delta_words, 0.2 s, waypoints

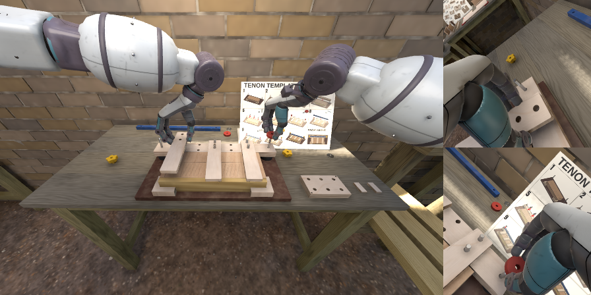R 187 283 476, 0 100 0, -29 0 96, 31, tips 22 32 154, 30 83 155, 6 84 155. L -157 300 462, 0 100 -4, 100 0 -1, 44, tips 22 -24 153, 30 -89 154, 6 -89 155. Camera 427, 0 60 80, 100 0 0

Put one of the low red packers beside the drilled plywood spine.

R down 1 close 15t500505498i500497499m500497499 L down 3 away 1 cw 1 close 15t501479496i500513497m500507498
